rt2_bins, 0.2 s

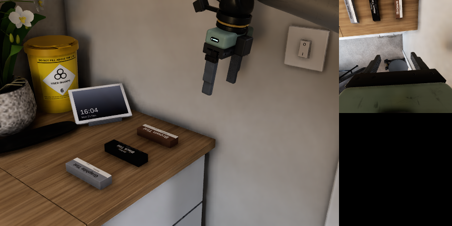R 586 -7 219, 15 0 -99, 0 -100 0, 85. Camera 178 670 498, 57 -71 -41, -77 -63 1

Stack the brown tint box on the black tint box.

0 158 127 103 129 108 128 71
